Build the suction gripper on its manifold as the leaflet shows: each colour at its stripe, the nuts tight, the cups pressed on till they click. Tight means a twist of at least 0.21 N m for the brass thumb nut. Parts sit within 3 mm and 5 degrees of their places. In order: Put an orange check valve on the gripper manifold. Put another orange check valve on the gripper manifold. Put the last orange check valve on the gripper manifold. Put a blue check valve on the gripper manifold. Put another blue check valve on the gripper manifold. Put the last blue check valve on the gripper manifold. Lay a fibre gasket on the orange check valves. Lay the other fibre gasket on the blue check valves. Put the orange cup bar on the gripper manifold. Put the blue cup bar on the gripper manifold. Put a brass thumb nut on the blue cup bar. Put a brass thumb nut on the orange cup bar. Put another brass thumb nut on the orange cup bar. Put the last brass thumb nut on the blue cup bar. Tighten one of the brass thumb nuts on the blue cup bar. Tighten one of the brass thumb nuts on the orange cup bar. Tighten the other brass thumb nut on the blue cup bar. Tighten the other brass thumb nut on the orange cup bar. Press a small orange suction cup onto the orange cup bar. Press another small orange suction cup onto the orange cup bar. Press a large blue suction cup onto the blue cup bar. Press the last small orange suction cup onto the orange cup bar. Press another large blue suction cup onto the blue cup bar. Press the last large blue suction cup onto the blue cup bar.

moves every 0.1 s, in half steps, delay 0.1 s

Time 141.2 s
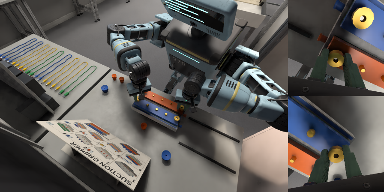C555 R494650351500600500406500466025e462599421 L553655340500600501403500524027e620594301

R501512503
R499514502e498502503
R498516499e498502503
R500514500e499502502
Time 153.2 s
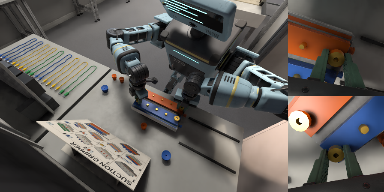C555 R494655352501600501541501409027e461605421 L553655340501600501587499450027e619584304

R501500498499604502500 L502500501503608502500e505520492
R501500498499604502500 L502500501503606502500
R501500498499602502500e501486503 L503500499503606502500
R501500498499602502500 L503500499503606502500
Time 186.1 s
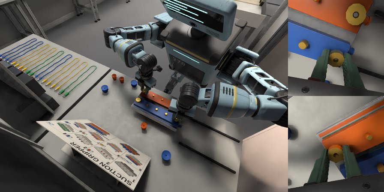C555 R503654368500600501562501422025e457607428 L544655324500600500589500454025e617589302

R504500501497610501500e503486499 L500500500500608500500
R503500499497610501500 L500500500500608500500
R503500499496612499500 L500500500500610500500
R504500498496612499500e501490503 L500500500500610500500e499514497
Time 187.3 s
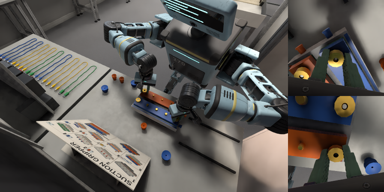C555 R503655368500600501403500525025e457600429 L544655324500600500402500482025e618597300

R501500498497610501500 L501500503503610499500
R501500498496610502500 L502500501501610498500e498506499
R500500500496610502500 L502500501500610500500
R500500500497610501500 L502500501501610498500
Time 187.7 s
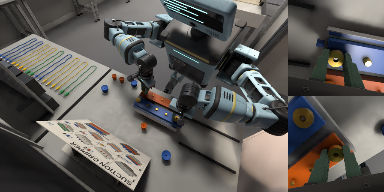C555 R503655368500600500463500593025e458596430 L543655324499600500428500569025e617601299

R500500500497610501500e503484502 L502500501501608498500e498508499
R500500500497610501500 L502500501500608500500
R500500500497602501500 L502500501500602500500
R500500500499562502500e504486501 L502500501501564498500
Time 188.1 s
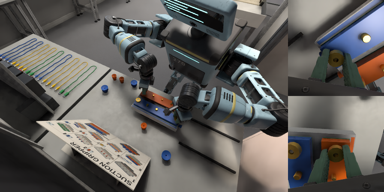C555 R503655367500600501534499594025e459593430 L543655324499600500492500600025e617602299

R499500502499522502500
hold
hold
R500500500499500502514 L503500499500500500515
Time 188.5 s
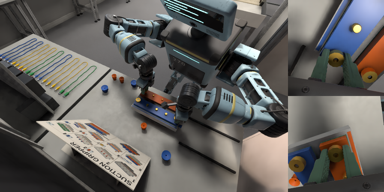C555 R503655367501600501559499581025e459592430 L543655324500600500520500598025e617604299

R500500500499494502511 L503500499500494500511
R500500500499454502500 L500500500501456498500e497492501
R500500500500412500500 L499500502501412498500
R500500500501394498500 L499500502500394500500e503486502
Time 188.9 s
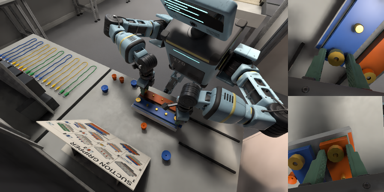C555 R503655368500600500547500588036e459592430 L544655324500600500506500600036e617603299

R499502502502392501500 L500500500500392500500
R500500500500390500500 L501498498500390500500
R501500498503390499500e498512499 L500500500500390500500e499486502
R500500500503392499500 L500502500500390500500
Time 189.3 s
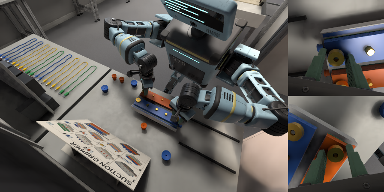C555 R503655368500600500458500591036e458597430 L544655324500600500424500565036e617600300

R500500500502392501500 L500500500500392500500
R500500500500390500500e499512497 L500500500500392500500
R501500498503390499500 L500500500500390500500
R500500500503390499500 L500500500500390500500e499482504
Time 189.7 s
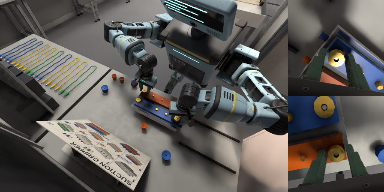C555 R503655368500600500409500540036e457599429 L544655324500600500400500498036e618599300

R500500500502390501500 L500500500500390500500
R500500500500392500500e498506499 L500498500498392499500
R500500500501392498500 L500500500500392500500
R500500500502390501500 L500500500500390500500
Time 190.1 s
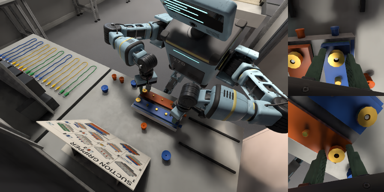C555 R503655368500600500408500460036e457602429 L544655324500600500434500425036e617595301

R500500500502390501500e499510497 L500500500500390500500e501488503
R503500499502392501500 L500500500500392500500
R500500500502392501500 L500500500500392500500e499484504
R500500500503390499500 L500500500500390500500
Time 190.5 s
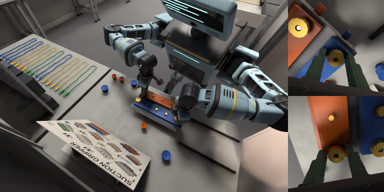C555 R503655368500600500468500405036e457604428 L544655324500600500511500401036e618593301

R500500500503390499500e501504498 L500500500498390499500
R500502500500390500500 L499500502500392500500
R500500500500392500500 L499500502500392500500
R500502500503392499500 L500502500501390498500e500482507
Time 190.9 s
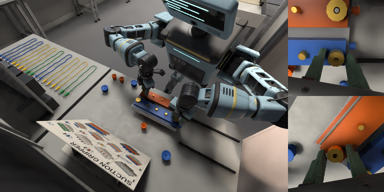C555 R503654367500600500548500413036e457606428 L544655324499600500580500440036e617590302

R501498498502390501500e499508497 L500498500500390500500
R500498500502390501500 L500498500500390500500
R500498500500390500500e500504500 L500498500500390500500
R500502500503392499500 L500502500501392498500
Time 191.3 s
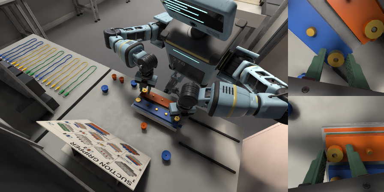C555 R503654368499600500597500477036e457608428 L544655324499600500598501520036e617586303

R500500500503398499480 L500500500498398499480
R500500500500436500500 L500500500498436499500
R500500500500484500500 L500500500500486500500
R502500501500542500500e499490502 L502500501500542500500e501502498
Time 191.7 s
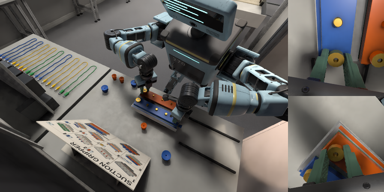C555 R503655367500600500590500543026e457610428 L544655324500600500563500577027e617583305

R502502501498588499500 L500500500500586500500
R502502501498608499500 L500500500500606500500
R503502502498612499500e501488503 L500500500502610501500
R503502502497612501500 L500500500500610500500
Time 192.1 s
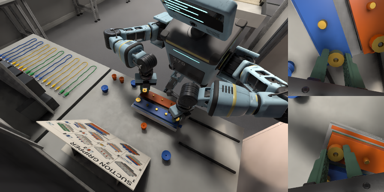C555 R503655367500600500600500493026e457609428 L544655324500600500594500535026e617586304

R503502502499610502500 L500500500500610500500
R503502502500610500500 L500500500500610500500
R504502501498612499500e500488500 L500500500500610500500e502512497
R506502502498612499500 L500500500500608500500
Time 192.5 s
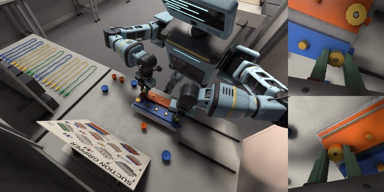C555 R503655368499600500554500416026e457606429 L544655324500600500583500445026e617590302

R506502502498612499500 L500500500500608500500
R504502501498612499500e502490501 L500500500500610500500e497512498
R503502499498610499500 L500500500500610500500
R503502499498610499500 L500500500500610500500
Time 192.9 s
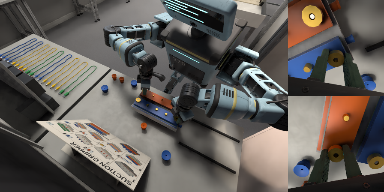C555 R503655368500600500473500404025e457604428 L544655324500600500516500401026e618593301

R503502499497612501500e501488503 L500500500501610498500e501514496
R503502499496612499500 L499500502501610498500
R503502499496612499500e501486503 L499500502500608500500e499510497
R503502499497610501500 L499500502502608501500
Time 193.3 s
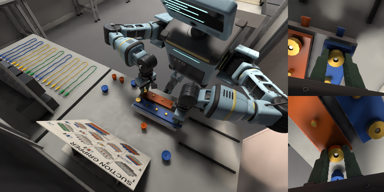C555 R503655368500600501411500455025e457602429 L544655324500600499438500422026e617596300

R503502499497610501500 L499500502503610499500e501506498
R503502499496612502500e501488503 L499500502502610501500
R503502499496612502500 L499500502502610501500
R503502499497610501500e502480504 L501500503503610499500
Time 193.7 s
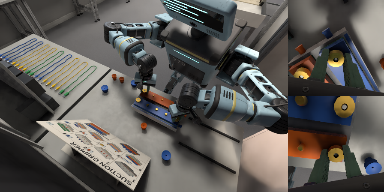C555 R503655368500600501403500526025e457600429 L544655324500600499402500483026e618597300

R502502501497610501500 L501500503501608498500
R502502501497610501500 L502500501500608500500
R502502501497610501500 L502500501501610498500e496508499
R502502501499610502500 L502500501501610498500
